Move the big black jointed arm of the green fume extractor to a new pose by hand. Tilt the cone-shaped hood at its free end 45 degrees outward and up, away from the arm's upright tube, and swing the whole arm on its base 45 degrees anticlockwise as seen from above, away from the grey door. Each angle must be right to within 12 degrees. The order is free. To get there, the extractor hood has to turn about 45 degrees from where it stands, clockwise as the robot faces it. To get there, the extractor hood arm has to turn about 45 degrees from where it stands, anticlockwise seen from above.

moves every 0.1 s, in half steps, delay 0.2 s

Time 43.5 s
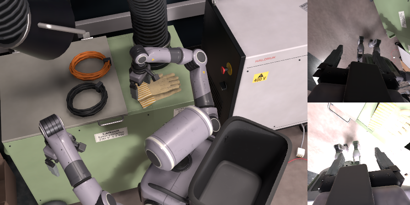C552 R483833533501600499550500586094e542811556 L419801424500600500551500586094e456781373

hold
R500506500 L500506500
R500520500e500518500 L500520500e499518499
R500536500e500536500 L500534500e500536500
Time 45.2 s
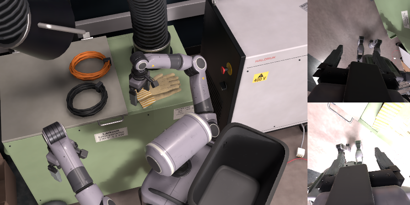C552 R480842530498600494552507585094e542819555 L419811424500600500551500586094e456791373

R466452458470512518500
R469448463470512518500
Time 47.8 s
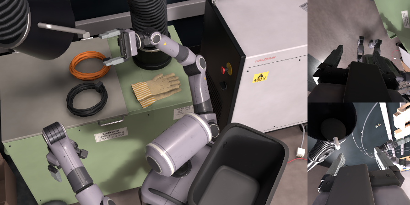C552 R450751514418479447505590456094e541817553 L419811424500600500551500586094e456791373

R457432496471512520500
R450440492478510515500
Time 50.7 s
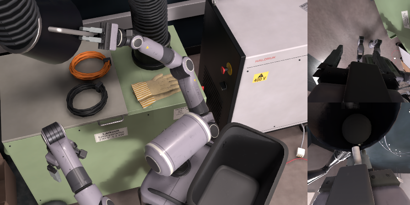C552 R438727507422451462489572431020e527806540 L419812424500600500551500586094e456791372

R611506456497480500500
R609508456497480500500
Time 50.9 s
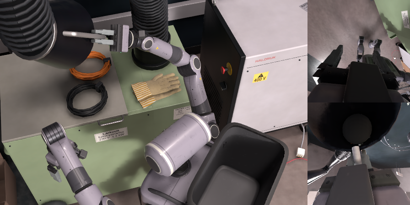C552 R449727504425450457493571430020e534807544 L419811424500600500551500586094e456791372

R611510453496480499500
R611514450494480497500
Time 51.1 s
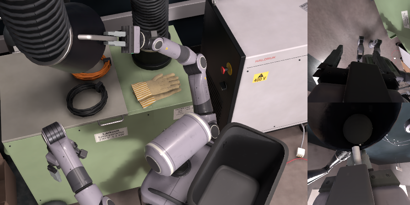C552 R460727501428449452498570429020e541808547 L419811425500600500551500586094e456791372

R611516450494480497500
R611516453494480497500e571516508
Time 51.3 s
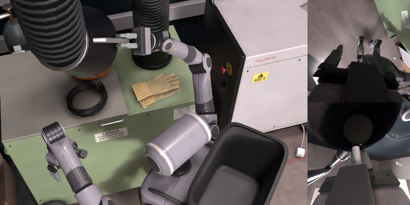C552 R470727498431448449503568427020e547809549 L419812425500600500551500586094e456791372

R611516453493480499500e572516504
R613518451491482498500
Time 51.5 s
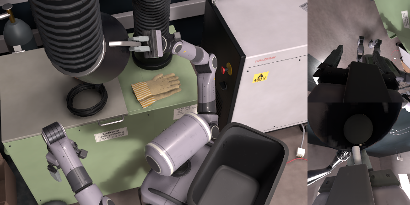C552 R481728494435447446508566426020e553811551 L419811425500600500551500586094e456791372

R613518451491482498500
R614518450490482496500
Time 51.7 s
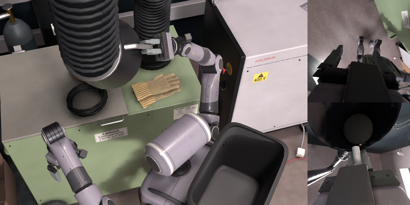C552 R492729491439445443514564424020e560813552 L419812425500600500551500586094e456791372

R611518450490484496500
R601516452490486496500
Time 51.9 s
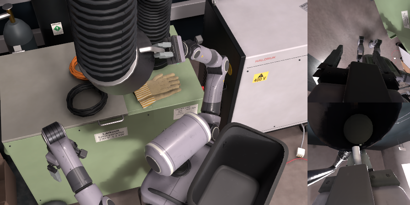C552 R502730488442443442519560422020e567815552 L419811425500600500551500586094e456791373

R587514455491488495500
R576512456491490495500
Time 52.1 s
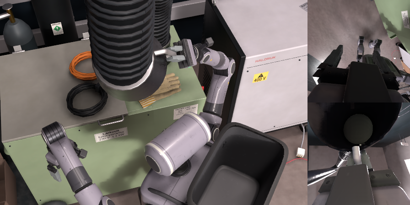C552 R512731485444442441524556421020e574817551 L419812425500600500551500586094e456791373

R577512452490490496500
R586510448488490495500
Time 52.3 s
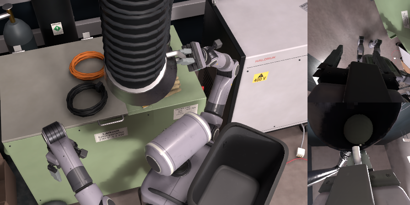C552 R519732483445440442528553420020e578819551 L419811425500600500551500586094e456791373

R595510447487488496500
R605508439483488495500
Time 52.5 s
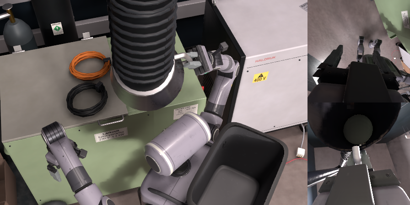C552 R525733479445439443531548418020e579820551 L419812425500600500551500586094e456791373

R609504429481490494500
R609500421480490492500
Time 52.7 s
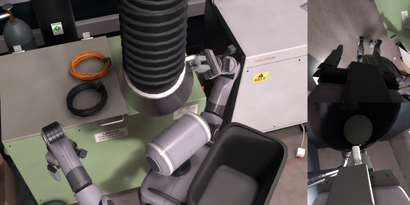C552 R532734476446437445535543417020e580821551 L419812425500600500551500586094e456791373

R604496416477490492500
R601488411476492491500e464418451
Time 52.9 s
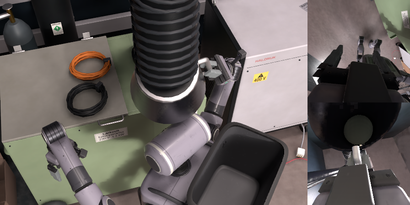C552 R541734470445435448539535415020e581820550 L419811425500600500551500586094e456791373

R591482410476492491500e448402433
R577478416477494492500e441400416
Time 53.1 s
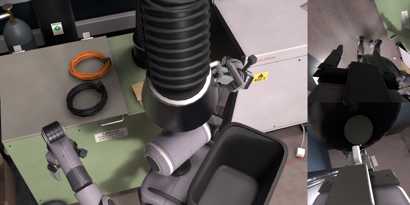C552 R550734463443432453542525413020e579815547 L419811425500600500551500586094e456791373

R559478430480496492500e441410408
R547480440484496494500e445428412
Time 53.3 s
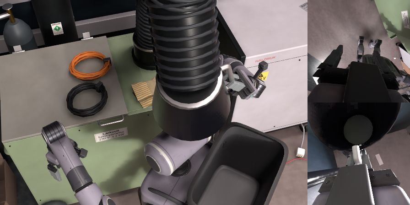C552 R557733456441431458544516412020e574805541 L419811425500600500551500586094e456791373

R534482455490496496500e460450428
R524488471e480472457
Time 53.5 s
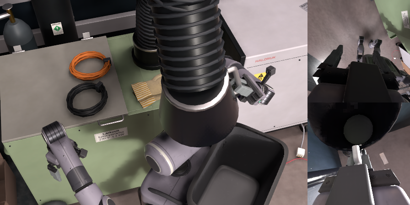C552 R561731450439430463545508411020e567796533 L419811425500600500551500586094e456791373

Re495488479
R518492487499498501500
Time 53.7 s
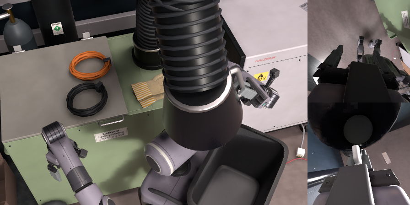C552 R563730447438430464545505411020e562791526 L419811425500600500551500586094e456791373

hold
hold
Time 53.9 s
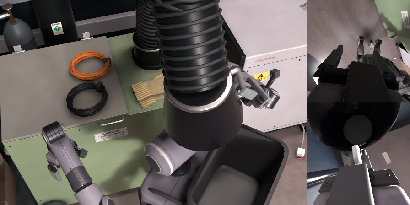C552 R563730447438430465545505411020e561790524 L419811425500600500551500586094e456791373

R510496493500498503540
R506498497500498503540e486498498
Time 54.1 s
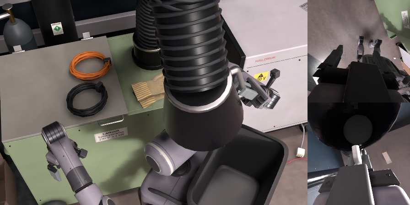C552 R563730447438430465545505411020e561790524 L419811425500600500551500586094e456791373

R501500499500498500540
R501500499499500499540
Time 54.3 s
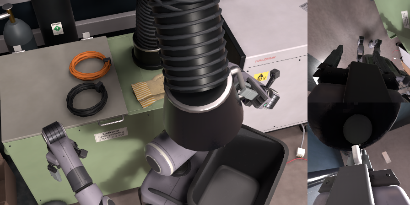C552 R563730447439429464546505411020e561790524 L419811425500600500551500586094e456791373

R501500499499500499540
R503504500500500500533
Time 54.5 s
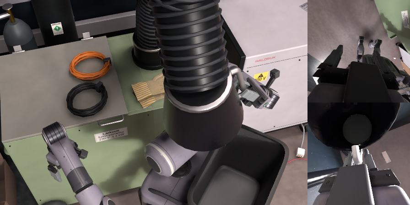C552 R563730447439429464546505411049e559790524 L419811424500600500551500586094e456791373

R512516511e496502504
R528532523e501506514
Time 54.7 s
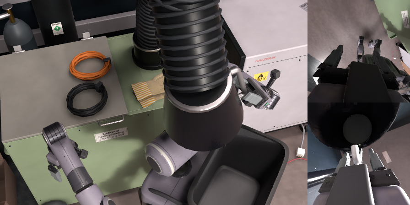C552 R563730447439429464546505411060e559790524 L419811424500600500551500586094e456791373

R543544539
R550550552
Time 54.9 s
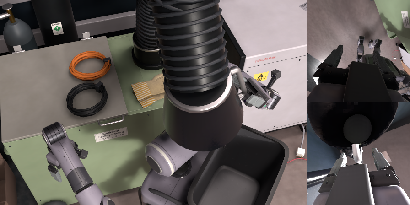C552 R565732448439429464546505411093e559790524 L419811424500600500551500586094e456791373

R548548566
R541540573
